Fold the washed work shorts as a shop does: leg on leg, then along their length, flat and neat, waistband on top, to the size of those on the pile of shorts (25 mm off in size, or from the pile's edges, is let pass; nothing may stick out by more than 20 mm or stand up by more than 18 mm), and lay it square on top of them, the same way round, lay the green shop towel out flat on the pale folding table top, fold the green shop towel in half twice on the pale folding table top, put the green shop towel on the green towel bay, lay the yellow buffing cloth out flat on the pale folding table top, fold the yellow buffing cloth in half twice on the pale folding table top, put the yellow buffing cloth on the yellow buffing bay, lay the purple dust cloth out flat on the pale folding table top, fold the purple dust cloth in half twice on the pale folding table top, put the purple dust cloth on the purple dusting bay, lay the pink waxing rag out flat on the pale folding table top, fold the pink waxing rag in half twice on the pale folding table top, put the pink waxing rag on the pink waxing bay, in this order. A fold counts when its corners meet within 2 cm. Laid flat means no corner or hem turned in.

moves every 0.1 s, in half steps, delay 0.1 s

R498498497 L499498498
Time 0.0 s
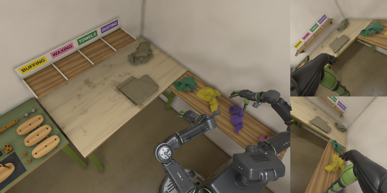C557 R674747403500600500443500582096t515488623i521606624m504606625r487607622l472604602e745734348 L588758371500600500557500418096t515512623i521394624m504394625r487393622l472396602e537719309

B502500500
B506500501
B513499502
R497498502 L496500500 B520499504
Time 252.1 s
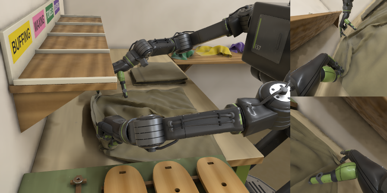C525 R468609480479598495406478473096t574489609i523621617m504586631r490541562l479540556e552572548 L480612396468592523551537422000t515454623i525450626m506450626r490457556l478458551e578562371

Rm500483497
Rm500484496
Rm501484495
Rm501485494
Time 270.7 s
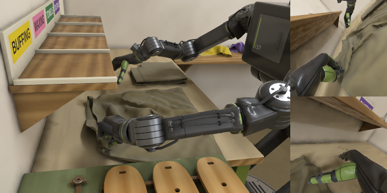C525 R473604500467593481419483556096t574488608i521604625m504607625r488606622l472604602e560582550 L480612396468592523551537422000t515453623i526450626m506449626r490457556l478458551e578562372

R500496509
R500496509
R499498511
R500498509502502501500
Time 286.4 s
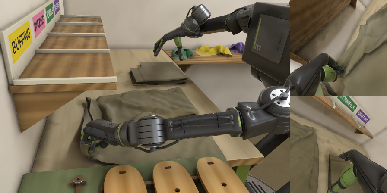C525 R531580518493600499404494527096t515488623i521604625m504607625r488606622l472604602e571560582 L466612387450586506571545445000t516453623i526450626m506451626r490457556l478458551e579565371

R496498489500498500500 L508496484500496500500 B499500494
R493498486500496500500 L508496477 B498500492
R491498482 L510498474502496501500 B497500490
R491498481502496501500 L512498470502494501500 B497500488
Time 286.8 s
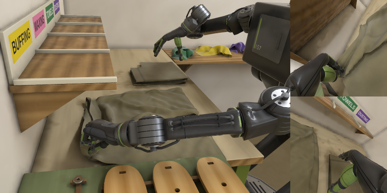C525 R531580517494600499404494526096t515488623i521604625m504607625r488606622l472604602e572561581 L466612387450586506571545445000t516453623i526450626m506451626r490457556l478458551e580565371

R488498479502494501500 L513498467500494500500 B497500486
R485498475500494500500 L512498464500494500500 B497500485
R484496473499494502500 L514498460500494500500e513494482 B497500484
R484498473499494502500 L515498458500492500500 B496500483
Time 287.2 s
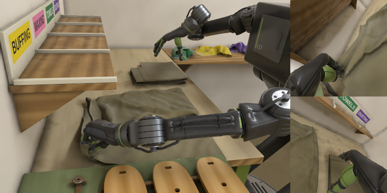C525 R531580517494600500404494526096t515488623i521604625m504607625r488606622l472604602e574562580 L467612387450586507571545445000t516453623i526450626m506451626r490457556l478458551e580566370

R483498470500492500500 L517496455500492500500 B496500481
R483498470500492500500 L518498451500492500500 B496500480
R480498467500492500500 L517496449499492502500 B496500479
R479498466500490500500 L518498447500492500500 B495500478
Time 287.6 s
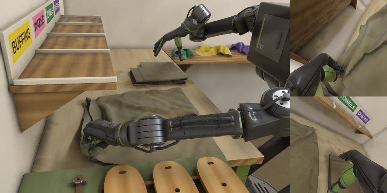C525 R531580517493600500404494527096t515488623i521604625m504607625r488606622l472604602e577564579 L466612387450586507571545445000t516453623i526450626m506451626r490457556l478458551e579565368

R478496463499490502500 L521498446500490500500 B495500477
R479498464499492502500 L521496446500490500500 B495500477
R478498463500492500500 L520496443500490500500 B495500476
R478498463500490500500 L520498443500490500500e520494476 B494500476
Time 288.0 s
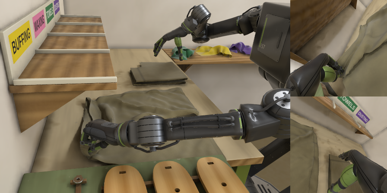C525 R531580517493600500404494527096t515488623i521604625m504607625r488606622l472604602e580565577 L466612387450586506571545445000t516453623i526450626m506451626r490457556l478458551e579565367

R478498463499490502500 L520498443500490500500 B494500475
R478498463499490502500 L521496441500490500500 B495500475
R476498462500490500500 L521498441500490500500 B495500476
R476498462500490500500 L520500443500490500500 B495500476
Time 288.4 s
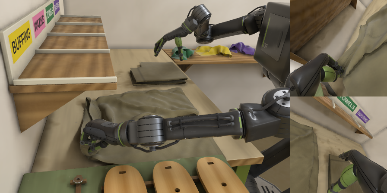C525 R532580518493600500404494527096t515488623i521604625m504607625r488606622l472604602e585565576 L466612388450586507571545445000t516453623i526450626m506451626r490457556l478458551e579564366

R478498463499490502500 L519498445500492500500 B495500476
R479498466499492502500 L518496447500492500500 B495500477
R479498466500492500500 L518496447499490502500e520492476 B495499478
R480498467500492500500 L519496449500490500500 B495499478
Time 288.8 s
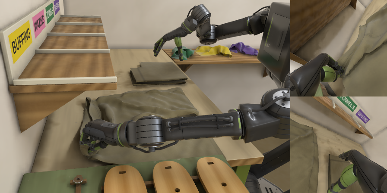C525 R531580518493600500404494527096t515488623i521604625m504607625r488606622l472604602e590565574 L466612388450586507570545445000t516453623i526450626m506451626r490457556l478458551e579564366

R481498469499492502500e480494482 L518496451500492500500 B495500478
R482498472499492502500 L518498453500492500500 B496500480
R484498473500492500500 L516498457500492500500 B496500482
R483498474500492500500 L514496460500494500500 B496500482
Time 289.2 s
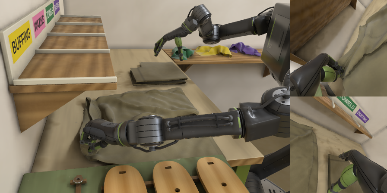C525 R532580518493600500404494527096t515488623i521604625m504607625r488606622l472604602e593564573 L466612388450586507570545445000t516453623i526450626m506451626r490457556l478458551e578563365

R484498477499494502500 L514496465500494500500 B496500483
R488498479499494502500 L514496465500494500500 B497500485
R491498482500494500500 L513496468500494500500 B497500487
R491498482 L510496474 B498500489
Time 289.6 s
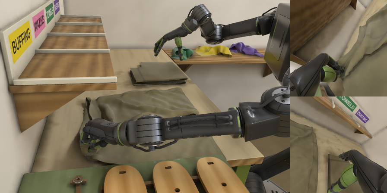C525 R532580518493600500404493527096t515488623i521604625m504607625r488606622l472604602e597564571 L466612389450586507570545445000t516453623i526450626m506451626r490457556l478458551e578562364

R492498485498496499500 L508498479499496502500 B498500490
R493498490 L507498481 B498500492
R496498494499498502500 L506496487500498500500 B498500493
R498498495 L506496492 B499500496
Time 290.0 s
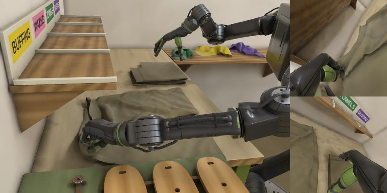C525 R532580518494600500404494527096t515488623i521604625m504607625r488606622l472604602e599564570 L466612389450586507570546445000t516453623i526450626m506451626r490457556l478458551e578562365

L506496496500498500500 B500500497
R500498500
hold
L501496503
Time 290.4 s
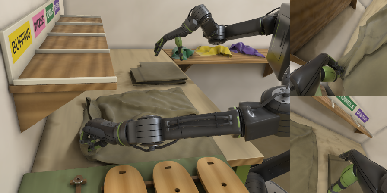C525 R532580519493600500404494528096t515488623i521604625m504607625r488606622l472604602e600564570 L466612389450586507570545445000t516453623i526450626m506451626r490457556l478458551e578562364

hold
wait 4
Ri499502499m500494500
Ri497502499m500471496r499482501l500495503
Ri495502499m500447477r500452490l502469506
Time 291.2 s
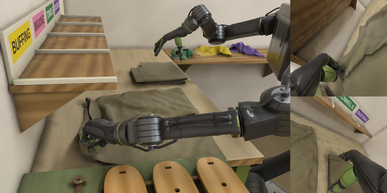C525 R532580519493600500404494528096t515488623i521604625m504605625r488606622l472604602e599564570 L466612389450586507570545445000t516453623i526450626m506452625r490457556l478458551e578562365

Rm501448460r502438460l506440489
Ri497502499m503470456r503458449l507443460
Rm502490472r502483461l505472454
Rm500499490r501498485l501495472
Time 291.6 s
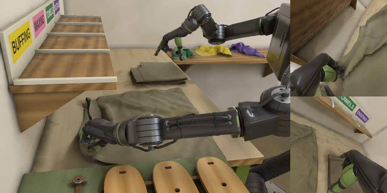C525 R532580519493600500404494528072t515488623i516605624m506545581r490541578l480539579e599564570 L466612389450586507570545445000t516453623i526450626m506452625r490457556l478458551e578562365

Rm500499497l500501490
Rr500501495l500500496
hold
Rr500500498
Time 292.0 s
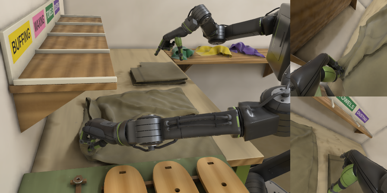C525 R532580519493600500404493528071t515488623i515605624m506543575r490540568l479539560e599564570 L466612389450586507570545445000t516453623i526450626m506452625r490457556l478458551e578562365

Rr500500499
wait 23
R507508490500496500500t500508501i500496501
R510518478501490498500t500517502i500489502
R513526468501484498500t500516501i500487501
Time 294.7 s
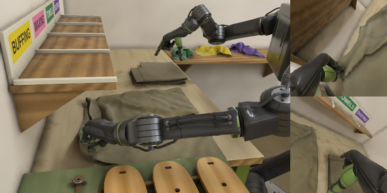C525 R532580518493600500404494527069t515490623i515604624m506543574r490540566l479539560e600564570 L466612389450586507570545445000t516453623i526450626m506452625r490457556l478458551e578562365

R516532461499480497500t500512500i500487500
R519542460500478496500t500511500i500489500
R519548460502474496500t500513500i500488500
R519550465502474496500t500513500i500488500
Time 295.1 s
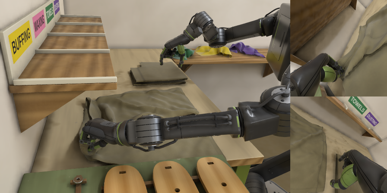C525 R535588510496600499401496513042t515508624i515587625m506543574r490540566l479539560e600568568 L466612389450586507570545445000t516453623i526450626m506452625r490457556l478458551e578562365

R516550470500474496500t500509500i500488500
R514554475500476496500t500503499i500495499
R511556481499478497500t501515497i501484497m500500497r500500498l500500498
R512554484501482498500t500501500i500496500m500501500r499500500l501500500
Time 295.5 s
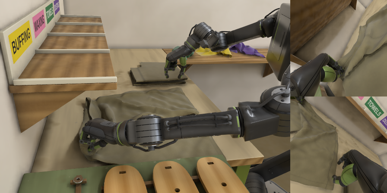C525 R538599503499600500400499494022t515521624i515573625m506543574r490540566l479539560e603573567 L466612389450586507570545445000t516453623i526450626m506452625r490457556l478458551e578562365

R512548488500486500500t501513497i502485497m500500498r500500499l500500499e513516501
R511540492499490502500t499494501i499506501m500500502r500500501l500500501
R507530499499494502500t500495501
R504516500
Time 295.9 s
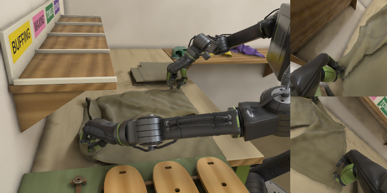C525 R540611499500600500402500482011t515528623i516565624m506543573r490540565l479539559e606578568 L466612389450586507570545445000t516453623i526450626m506452625r490457556l478458551e578562365

Rt500497501
hold
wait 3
R503498504
hold
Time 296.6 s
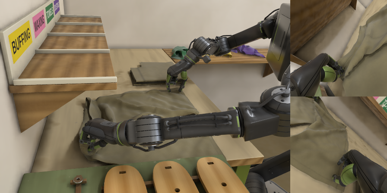C525 R540613499500600500402500482020t515522625i515571625m506543575r490540566l478539560e607578568 L466612389450586507570545445000t516453623i526450626m506452625r490457556l478458551e578562365

hold
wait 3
R501500503500498500500
hold
R501502503
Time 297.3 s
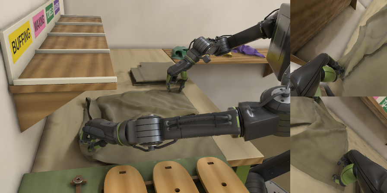C525 R540613500500600500402500481020t515522625i515571625m506543575r490540566l478539560e607578568 L466612389450586507570545445000t516453623i526450626m506452625r490457556l478458551e578562365

hold
hold
R502500501
R502502501
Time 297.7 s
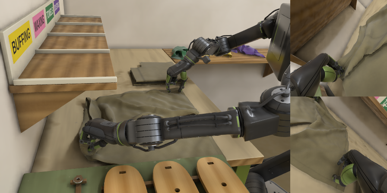C525 R540614500500600500402500481020t515522625i515571625m506543575r490540566l478539560e607578568 L466612389450586507570545445000t516453623i526450626m506452625r490457556l478458551e578562365

R502502501499500497500
hold
R502498501500500500500
hold
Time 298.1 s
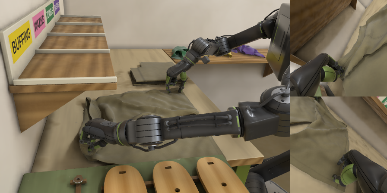C525 R540614500501600500402501481020t515522625i515571625m506543575r490540566l478539560e607579568 L466612389450586507570545445000t516453623i526450626m506452625r490457556l478458551e578562365

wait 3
R502500501
hold
R504502502
hold
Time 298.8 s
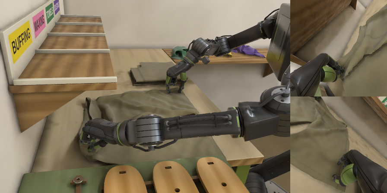C525 R540615500501600500402501481020t515522625i515571625m506543575r490540566l478539560e607579568 L466612389450586507570545445000t516453623i526450626m506452625r490457556l478458551e578562365

R502502501
hold
R501500507
R500500518
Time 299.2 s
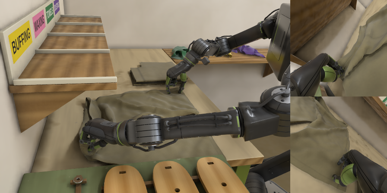C525 R540615500501600500402501481020t515522625i515571625m506543575r490540566l478539560e607579568 L466612389450586507570545445000t516453623i526450626m506452625r490457556l478458551e578562365

R499502526
R499502526
R499500526
R500500529
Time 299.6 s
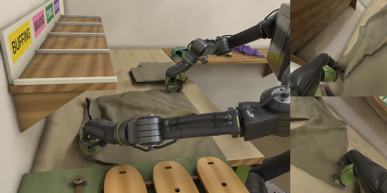C525 R539616504501600500402501481020t515522625i515571625m506543575r490540566l478539560e609579570 L466612389450586507570545445000t516453623i526450626m506452625r490457556l478458551e578562365

R498502528
R499502526
R501502527
R500502529t499499500
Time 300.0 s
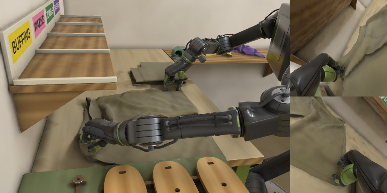C525 R539616509501600500402501481019t516523625i515571625m506543575r490540566l478539560e612578573 L466612389450586507570545445000t516453623i526450626m506452625r490457556l478458551e578562365

R500502529
R500502529t498498500
R501502522i500500501
R501502512
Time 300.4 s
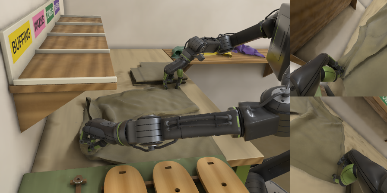C525 R538616515501600500402501481019t516523624i515572625m506543575r490540566l478539560e614577576 L466612389450586507570545445000t516453623i526450626m506452625r490457556l478458551e578562365

R502502505t498498500
R503502504t498498500
hold
hold
R504496502i499500500 Lt504471483i493517492m499514490r500500501l500500501
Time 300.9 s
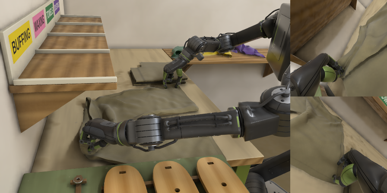C525 R538616516500600500402500481021t515522624i515572626m506543575r490540566l478539560e614577577 L466612389450586507570545445000t516453623i526450626m506452625r490457556l478458551e578562365

R504488502i500500499 L504496502t501495496i497500499m500496499r500501502l501501504
R503476499t499500500 Lt500521501i499480500m501479500r500501505l501502506
R503466495t501501500 Lt501526502i500475500m501473502r500502505l501502506
R503462495 L503494499t498536502i499476498m501476500l500501502
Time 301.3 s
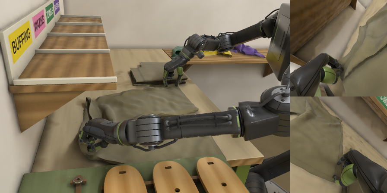C525 R538613516501600500402501481021t514521624i515571625m506543575r490540566l478539560e614576577 L466612389450586507570545445007t516461623i524438626m506440625r490458560l479460555e578562364

R503464495 Lt499520500i499487499m500486499r500500502l500500502
R504466495 Lm500495499r500500502l500500502
R504466495 L502496501t500504500
R504464497 Li500501500r500500502
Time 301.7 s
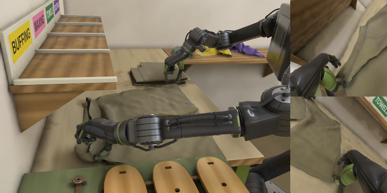C525 R538606515501600500402501481020t515522624i515571625m506543575r490540566l478539560e612573577 L466611389450586507570545445050t515486624i524420625m506421625r490459563l478460558e578561364

R502466496 Lr500500502
R502472496
R503480499 Lr500501501
Lr500501501
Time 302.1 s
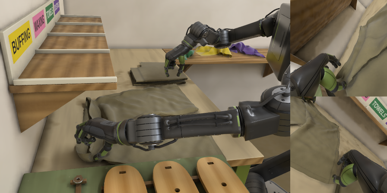C525 R538599514501600500402501481020t515522624i515571625m506543575r490540566l478539560e609570577 L466611389450586507570545445051t515487624i524421625m506421625r490459565l478460559e578561364

Lt499500500
Lt500499500
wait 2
Lt500499500
L503496504
hold
L503494504t500500501
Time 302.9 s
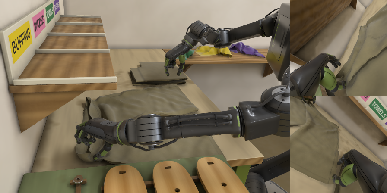C525 R538599514501600500402501481020t515522624i515571625m506543575r490540566l478539560e609570577 L466611389450586507570545445049t515485624i524421625m506421625r490460566l478460559e578561364

hold
hold
hold
L505492498499504502500t500500499
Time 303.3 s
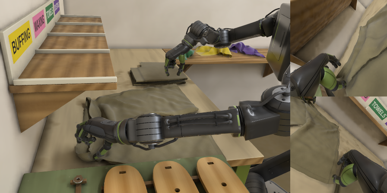C525 R538599514501600500402501481020t515522624i515571625m506543575r490540566l478539560e609570577 L466611389450586507570545445049t515485625i524421625m506421625r490460566l478460559e578561364

L511484496496508503500
L515476492495510502500
L519470489494514504500
L523468489494518504500
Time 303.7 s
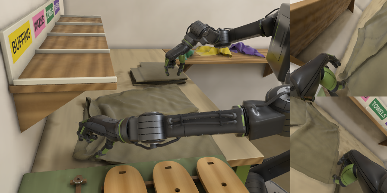C525 R538599514501600500402501481020t515522624i515571625m506543575r490540566l478539560e609570577 L468608388449586508566545439049t515485624i524421625m506421625r490460566l478460559e579560363

L524470487494516504500
L519476491496512505500
L515482496496510503500
L509490500
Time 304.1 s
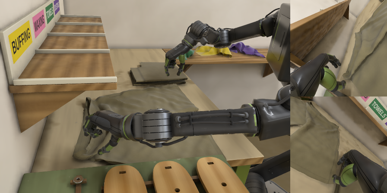C525 R539599514501600500402501481020t515522624i515571625m506543575r490540566l478539560e609570577 L472603385447584510557544431049t515485624i524421625m506421625r490460566l478460559e582558359

R502498501
hold
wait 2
B498501499
L500496504 B497503498
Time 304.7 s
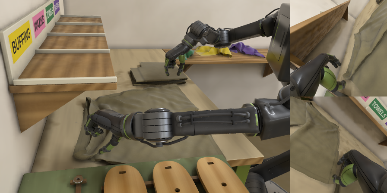C525 R538599514501600500402501481020t515522624i515571625m506543575r490540566l478539560e609570577 L472602385447584510556544430049t515485624i524421625m506421625r490460566l478460559e583558359

R504496500 L499496506500498500500 B495505497
L497498505 B493507496
L498498508500498500500 B492508495
L496496509 B491508495
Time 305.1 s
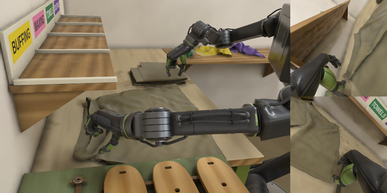C525 R540599512501600500402501482020t515522624i515571625m506543575r490540566l478539560e611570575 L472602385448585510557544430049t515485624i524421625m506421625r490460566l478460559e583558358

L495496511500498500500 B490509495
L494496513500498500500 B489510494
L495496511499496502500 B489511493
L495498511 B488511493
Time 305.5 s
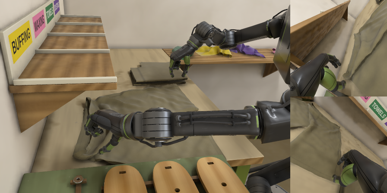C525 R544599509501600500401501483020t515522624i515571625m506543575r490540566l478539560e616570571 L472602385448585511557544430049t515485624i524421625m506421625r490460566l478460559e583558355

L495496511500498500500 B489510493
L495496511500498500500 B489510494
L494496513500498500500 B490510494
L496498509500498500500 B491509495
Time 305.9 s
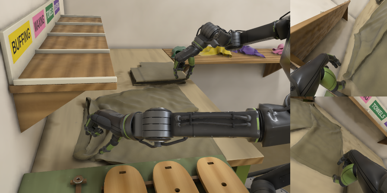C525 R549599505501600500401501485020t515522624i515571625m506543575r490540566l478539560e623570564 L472602385448585510556543430049t515485624i524421625m506421625r490460566l478460559e582558351

L497496507 B492507495
L497496507500498500500 B492506496
L498496508 B494505497
B496504498
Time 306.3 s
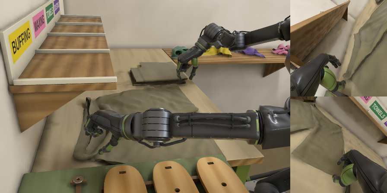C525 R551599503501600500401501487020t515522624i515571625m506543575r490540566l478539560e625570562 L472602385448585511556544430049t515485624i524421625m506421625r490460566l478460559e582558350

hold
L503496504 B499501499
L502496505 B499501499
L502496505499498502500 B499502499
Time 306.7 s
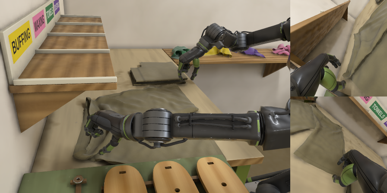C525 R552599502501600500401501487020t515522624i515571625m506543575r490540566l478539560e627570560 L472602385448585511556544430049t515485624i524421625m506421625r490460566l478460559e582558349

L503496504 B498504499
L503496504 B496506498
L502496505 B495507497
L503496508500498500500 B495507496
